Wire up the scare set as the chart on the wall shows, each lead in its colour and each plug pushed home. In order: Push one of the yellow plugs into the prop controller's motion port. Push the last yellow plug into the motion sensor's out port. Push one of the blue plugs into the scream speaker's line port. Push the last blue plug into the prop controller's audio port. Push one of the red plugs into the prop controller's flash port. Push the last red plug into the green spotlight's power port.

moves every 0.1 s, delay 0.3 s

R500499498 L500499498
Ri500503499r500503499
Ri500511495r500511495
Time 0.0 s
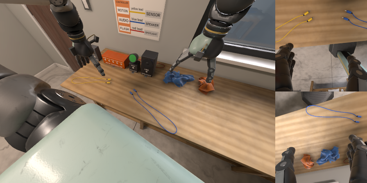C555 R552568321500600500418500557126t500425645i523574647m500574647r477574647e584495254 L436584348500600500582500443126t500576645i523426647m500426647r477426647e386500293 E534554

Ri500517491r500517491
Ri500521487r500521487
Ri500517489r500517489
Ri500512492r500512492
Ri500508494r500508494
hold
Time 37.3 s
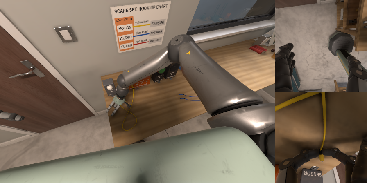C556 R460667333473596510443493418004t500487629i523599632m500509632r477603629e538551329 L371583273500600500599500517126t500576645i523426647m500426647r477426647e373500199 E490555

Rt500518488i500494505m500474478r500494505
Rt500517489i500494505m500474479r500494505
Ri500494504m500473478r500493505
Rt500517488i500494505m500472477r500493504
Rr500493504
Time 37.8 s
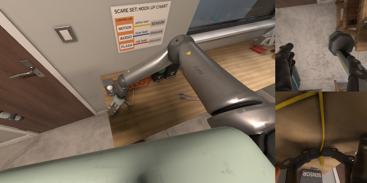C556 R460667332473596510443492418000t500489627i523596635m500506629r477596634e538551329 L371584273500600500599500517126t500576645i523426647m500426647r477426647e373500199 E490555

R501495501501502499500t500518488r500493504
R501484500501505499500i500494504r500493504e496489499
R499476499501509499500t500517488i500494504m500473478r500493504e494482498
R497473500500513498500t500514491i500494504m500477483r500493503
R497476500499515498500t500511494i500493504m500482488r500493503
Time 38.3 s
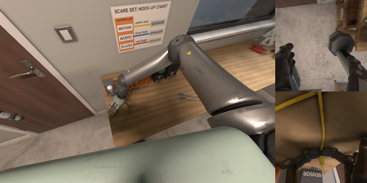C556 R460666333473596510442492419000t500490628i523593637m500506630r477586641e538551329 L371583273500600500599500517126t500576645i523426647m500426647r477426647e373500199 E490555

R494479501499516498500t500509495i500496503m500485490
R491487502499516498500i500499500r500498501
R487496503499516499500m500484490r500501500
R488507504499516499500
R489514506499516498500i500498501
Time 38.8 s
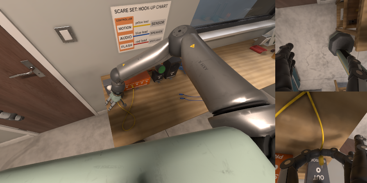C556 R458654333479597514425493435000t500489629i523584643m500506631r477576646e535543328 L371583273500600500599500517126t500576645i523426647m500426647r477426647e373500199 E490555

R491514509499513499500
R493509513500510499500i500496502m500484489
R497504512500506500500
R499501506
hold
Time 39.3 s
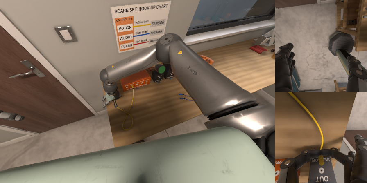C556 R452658336487598517409494459000t500489629i523583643m500505631r477577646e525549326 L371584273500600500599500517126t500576645i523426647m500426647r477426647e374500199 E490555

Ri500498501
R501499499
R500499500
R498498502
R498499504
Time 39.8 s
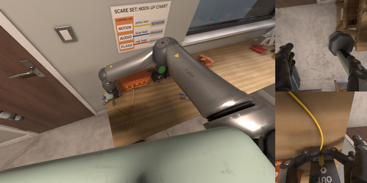C556 R450659340488598517407495464000t500489629i523580645m500505631r477577646e523551325 L371583273500600500599500517126t500576645i523426647m500426647r477426647e373500199 E490555

R498500505
R499501505
R499501504
R500501503
R500501502
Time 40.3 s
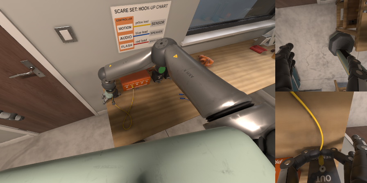C556 R449659342488598517407495464000t500489629i523579645m500505631r477577646e522552325 L371583273500600500599500517126t500576645i523426647m500426647r477426647e373500199 E490555

R500498502
R500494501e497494499
R500491499
R500490499501500500500t500512492m500481486r500500499
R500490501t500514491m500479484
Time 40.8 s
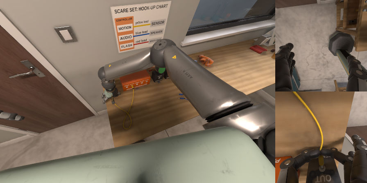C556 R448659344488598517407495464000t500489629i523579645m500505631r477577646e521552324 L371583273500600500599500517126t500576645i523426647m500426647r477426647e373500199 E490555

R500490502t500516489m500476481
R500491503t500518487m500474478r500501500
R500494503t500519485m500471474
R499496503t500520484m500470472
hold
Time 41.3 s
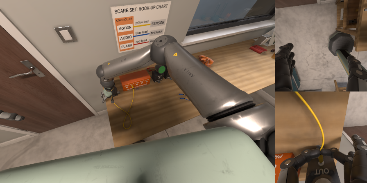C556 R448656343488598517407495464000t500489630i523579645m500506632r477577645e521549324 L371584273500600500599500517126t500576645i523426647m500426647r477426647e373500199 E490555

hold
hold
R500496502501499500500
R500496504
R499496506501499501500
R498497507
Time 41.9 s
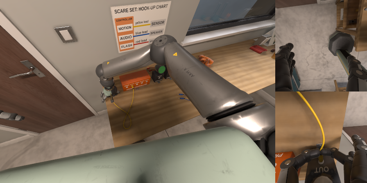C556 R448655344488598517407495464000t500489630i523579645m500506632r477578645e521549324 L371584273500600500599500517126t500576645i523426647m500426647r477426647e373500199 E490555

R497496508
R497496508
R498496507
hold
hold
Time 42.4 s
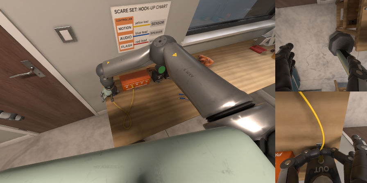C556 R447655345488598517407495463000t500489630i523579645m500506632r477578645e520549324 L371584273500600500599500517126t500576645i523426647m500426647r477426647e373500199 E490555

R500495502
R501495499
R501496497
R502496496
R502496496
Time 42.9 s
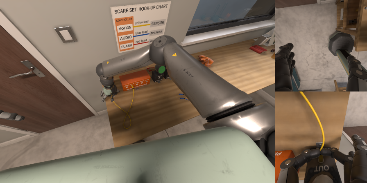C556 R447655346488598517407495463000t500489630i523579645m500506632r477578645e520549324 L371584273500600500599500517126t500576645i523426647m500426647r477426647e373500199 E490555

hold
hold
hold
hold
R501497498t500514489i500506497m500478481r500506497
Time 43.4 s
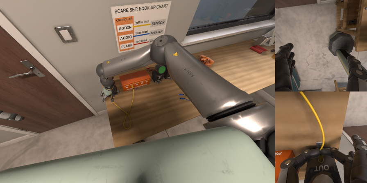C556 R448655345488598517407495463000t500489630i523579645m500506632r477578645e521549324 L371584272500600500599500517126t500576645i523426647m500426647r477426647e374500198 E490555

R501496498t500501497i500516490m500496493r500514492
Rt500492499i500517489m500511498r500518490
R501496499t500490499i500513491m500514498r500516489
R502496500t500490500i500511491m500514501r500513490
R508490498500498500500t500495500i500508494m500507501
R517483496500495500500
R533485497501492500500
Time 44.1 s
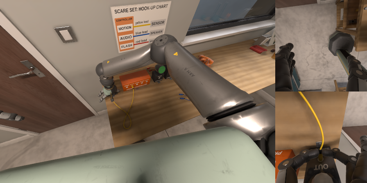C556 R447654345487598518407495463010t500484629i523594635m500512630r477594636e521548324 L371584273500600500599500517126t500576645i523426647m500426647r477426647e373500199 E490555

R547491499501490501500m500499500e545483511
R554496502500490501500
R556499503500490500500
R554501503500489500500
R552501502500489500500e550493500
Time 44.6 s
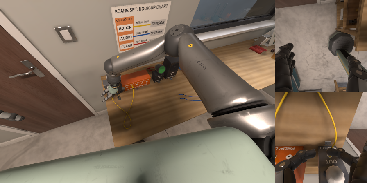C556 R460649344485597517412495453022t500479629i523603629m500519630r477602629e535541328 L371584273501600500599499517126t500576645i523426647m500426647r477426647e374500199 E490555

R552500502500490501500e549490496
R552499501500490501500e552494493
R553500501500489501500e558506490
R555500502500489500500e562514486
R555501502500490500500e558515482
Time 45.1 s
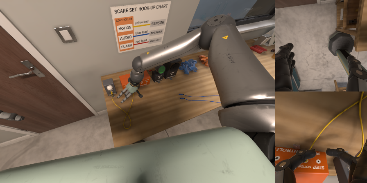C556 R489649346481597515423495436021t500479629i523603629m500518630r477602629e564537329 L370584273501600500599499517126t500576645i523426647m500426647r477426647e373500199 E490555

R553501503500490500500e551509479
R552501502500489501500e550511475
R553501502501489501500e547510472
R553501502501489500500e542512471
R552501502500489500500e537511471
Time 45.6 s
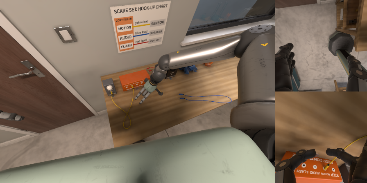C556 R517649347477597511437494422021t500479629i523603629m500518630r477602629e594541320 L370583273500600500599500517126t500576645i523426647m500426647r477426647e373500199 E490555

R553501502500489501500
R554501503500490501500
R553500503500490500500
R553500503500489500500
R552500502500489500500
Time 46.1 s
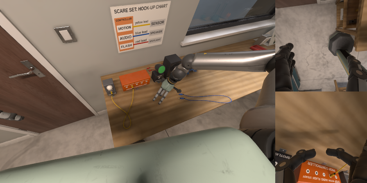C556 R545650349474596506455494411021t500479629i523603629m500518630r477602629e617547304 L370583273500600500599500517126t500576645i523426647m500426647r477426647e373500199 E490555

R552501502500490501500
R552502503500489501500
R550503503500489500500
R539504502501492500500e503507494
R526506501500494500500e502509499
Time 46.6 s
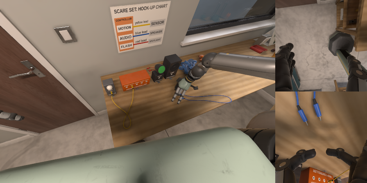C556 R573650350472596501473493404021t500479629i523603629m500518630r477602629e627549291 L370583273500600500599500517126t500576645i523426647m500426647r477426647e373500199 E490555

R512505499e499505502
R503501500e499500503
hold
hold
hold
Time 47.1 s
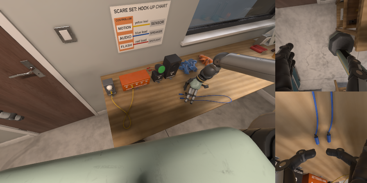C556 R591653351471596497487493401021t500479629i523603629m500518630r477602629e628551288 L370583273500600500599500517126t500576645i523426647m500426647r477426647e372500199 E490555

hold
R499499499
R498499499
hold
hold
hold
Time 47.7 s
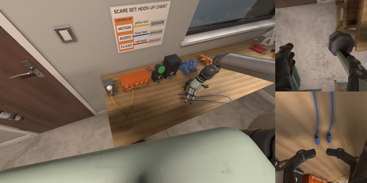C556 R591653351471596497486493401021t500479629i523603629m500518630r477602629e628551288 L370583273500600500599500517126t500576645i523426647m500426647r477426647e372500199 E490555

R502507502498498500500t500501500m500499500
R504515504495496500500t500503498i500499501m500495498r500498502
R506521505493495500500t500501500i500500499m500499500r500501500
R506522505494495500500t500503499i500499501m500496499r500498502
R504519502497497500500t500500501i500501499m500502501r500501499
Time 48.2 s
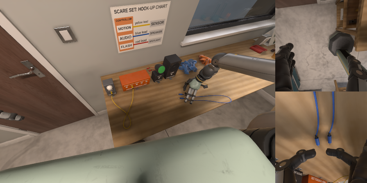C556 R591656352471596494488491401020t500480629i523602629m500518630r477602629e627551290 L370583273500600500599500517126t500576645i523426647m500426647r477426647e372500199 E490555

R502513499499499500500i500503497
R501507499501501500500i500502498r500503497
R500504501502503500500i500502498
R500502503504504500500i500503497
R500501504505503499500
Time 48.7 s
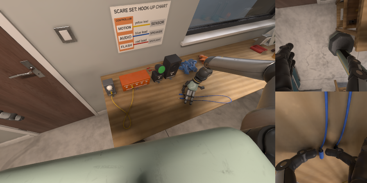C556 R594665353471595485494483402018t500481629i523601631m500517630r477600631e620555300 L370583273500600500599500517126t500576645i523426647m500426647r477426647e373500199 E490555

R500501504506503499500
R500501503506502500500
R500500501504502500500
R500500500
hold
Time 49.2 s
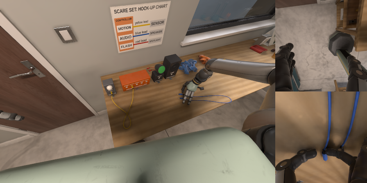C556 R594667356472596495488491401018t500481629i523601631m500517630r477600631e622556297 L370583273500600500599500517126t500576645i523426647m500426647r477426647e373500199 E490555

hold
hold
R499500499
Rt500499501
hold
hold
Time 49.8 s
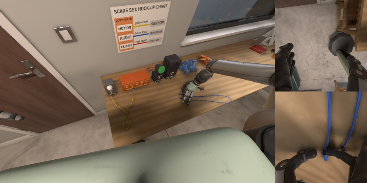C556 R594667356472596497487494401018t500482629i523601631m500517630r477600631e624556295 L370584273500600500599500517126t500576645i523426647m500426647r477426647e373500199 E490555

Rt500503500i500502498m500497500r500502498
Rt500504500m500495500
Rt500504500
Rt500504500m500495500r500503497
Rm500495500
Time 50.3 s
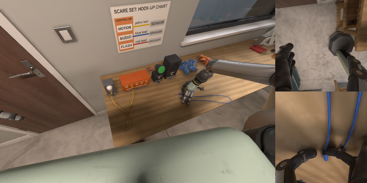C556 R593667356472596498487494401016t500482629i523600631m500516630r477600632e624556295 L370583273500600500599500517126t500576645i523426647m500426647r477426647e372500199 E490555

R500499499t500503500m500495500
Rt500503500m500495500
Rt500504500m500495500
Rm500500501
Rt500506496i500501499m500489493r500502498
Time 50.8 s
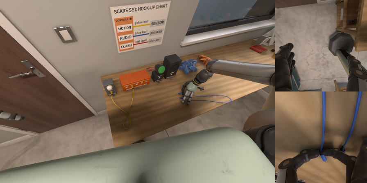C556 R593667356472596497487493401004t500487629i523600632m500509630r477599632e624556295 L370583273500600500599500517126t500576645i523426647m500426647r477426647e372500199 E490555

Rt500509495i500499501m500484490r500499500
Rt500507496i500498502m500487492r500499501
Rt500507496m500487492r500499500
Rt500508495i500498502m500486491r500501499
Ri500497502m500485490r500499500
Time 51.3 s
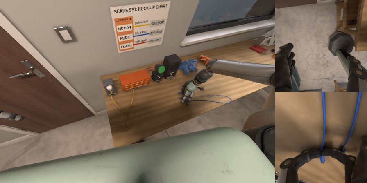C556 R593667356472596497487493401000t500489628i523599633m500507631r477596634e623556295 L370583273500600500599500517126t500576645i523426647m500426647r477426647e372500199 E490555

Rt500509495r500495503
Rt500509494m500484489r500494504
R499494500500502500500
R499484501501506500500t500510494i500499501m500482488r500496503
R498477504501510499500
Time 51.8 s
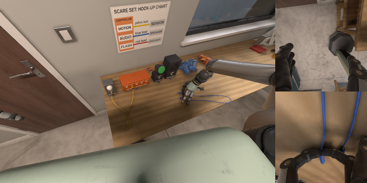C556 R593667356472596497487493401000t500490628i523596635m500507631r477593636e623556296 L370583273500600500599500517126t500576645i523426647m500426647r477426647e372500199 E490555

R498475506500514499500t500511493i500502499m500481487r500497502
R497477510500517499500t500512492i500500499m500480486r500496502
R495481512500518499500t500510494i500497502m500484489r500495503
R494486514500518499500t500507496i500496503m500488492r500495503
R494491516500518499500t500505498i500494504m500491495r500498501
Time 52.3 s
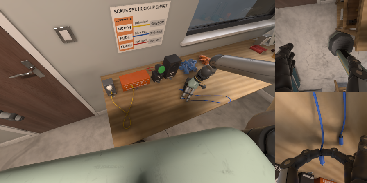C556 R593658359473596502470493405000t500490629i523594637m500506631r477588640e626554292 L370583273500600500599500517126t500576645i523426647m500426647r477426647e372500199 E490555

R493494517500517499500t500503499i500499500m500494497r500503498
R492497518500517499500t500504498i500504497m500494496r500506496e491497512
R492499519499518499500i500503498m500493495r500506496
R492500520499518499500t500505497m500492495
R493502519500518498500t500506497m500491495r500502499
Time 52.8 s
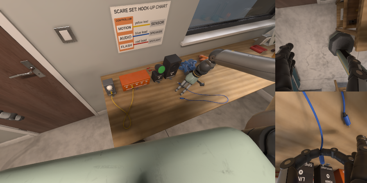C556 R589652368477597510440494420000t500489629i523588640m500506632r477585641e625553293 L370583273500600500599500517126t500576645i523426647m500426647r477426647e372500199 E490555

R493504518500518498500m500490494r500500501
R493507518500518499500t500507496i500499501m500489493r500498501
R492512518500517499500i500498501r500497502
R493512519499515499500t500507495m500488492r500497502
R493508518499511500500t500508495i500499500m500487491r500497502
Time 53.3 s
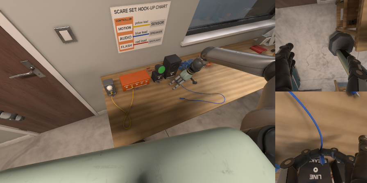C556 R586654378484597516417495445000t500489629i523591638m500506632r477590639e619554301 L370584273500600500599500517126t500576645i523426647m500426647r477426647e372500199 E490555

R494503513500507500500i500497502m500486491r500496502
R497501505t500509494i500495503m500485490
Ri500494503r500496502
R501499499501500500500t500510494m500484489r500496502
Ri500496502r500495502
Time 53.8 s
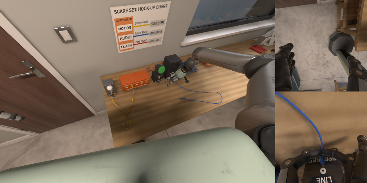C556 R582659387488598517407495464000t500490629i523588640m500506631r477585642e610557309 L370584273500600500599500517126t500576645i523426647m500426647r477426647e373500198 E490555

R500499499i500495502r500496502
R500497501
R500495505
R499495507
R498498507
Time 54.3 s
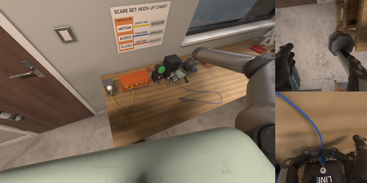C556 R582659387488598518407495464000t500490629i523580644m500506631r477579644e610558309 L370584273500600500599500517126t500576645i523426647m500426647r477426647e372500199 E490555

R498500505
R498501503
R499501502
R499501502
R499498501
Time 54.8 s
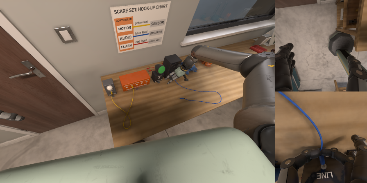C556 R582658391488598518407495464000t500490629i523578644m500506631r477579645e608558312 L370584273500600500599500517126t500576645i523426647m500426647r477426647e373500199 E490555

R498494500
R497490500t500511493i500499501m500482487r500499500
R496489501t500513492m500480485
R497490503t500515490m500477482
R497494503t500516488m500474479
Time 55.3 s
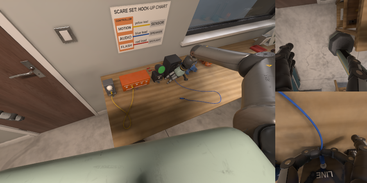C556 R581658392488598518407495464000t500490629i523578644m500506632r477579645e606558313 L370584273500600500599500517126t500576645i523426647m500426647r477426647e372500199 E490555

Rt500517487m500472477
Rt500518486i500501499m500472475r500501500
Rt500519486m500471475
Rt500519485m500470474r500501500
Rt500520485m500470473
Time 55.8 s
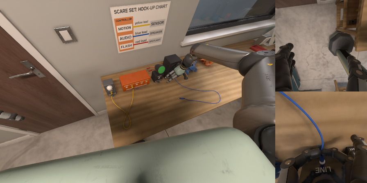C556 R580656392488598517407495464000t500490630i523578645m500507632r477578645e606557313 L370584273500600500599500517126t500576645i523426647m500426647r477426647e372500199 E490555

R498496502t500520484m500469472
R496497503
R495497504
R495496506
R495496507
R494496508
Rt500521483i500499501m500469471r500499500
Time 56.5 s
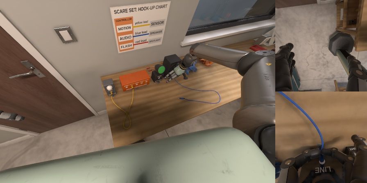C556 R580656393488598517407495464000t500490630i523578644m500506632r477579645e605557314 L370584273500600500599500517126t500576645i523426647m500426647r477426647e372500199 E490555

hold
R496496504
hold
hold
R497496502
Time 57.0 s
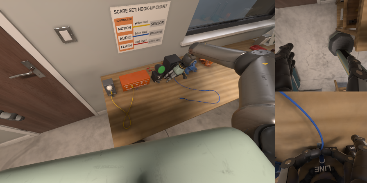C556 R579656394489598517407495464000t500490630i523578645m500506632r477578645e603557315 L370584273500600500599500517126t500576645i523426647m500426647r477426647e372500199 E490555

R498496499
R499496498
R499496497
hold
hold
